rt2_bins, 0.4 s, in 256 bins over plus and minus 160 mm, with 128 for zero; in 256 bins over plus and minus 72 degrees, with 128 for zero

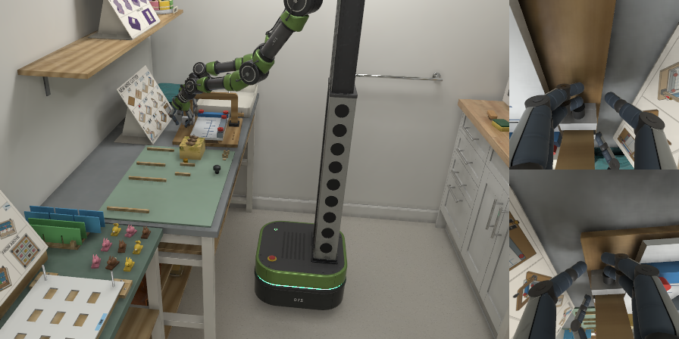R 656 -185 49, -2 35 -94, -100 -8 -1, 22, tips 0 -19 146, 12 18 147, -12 21 148. L 649 -53 46, 6 -24 -97, 100 3 6, 30, tips 0 24 145, 12 -23 147, -12 -23 147. Base. Camera 68 2134 949, 8 -88 -46, -99 -11 3

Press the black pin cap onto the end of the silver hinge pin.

0 127 128 126 130 129 127 208 128 127 128 128 128 128 128 127 127 128 128 130 126 127 130 191 128 128 128 128 128 128 128 128 128 128 128 128
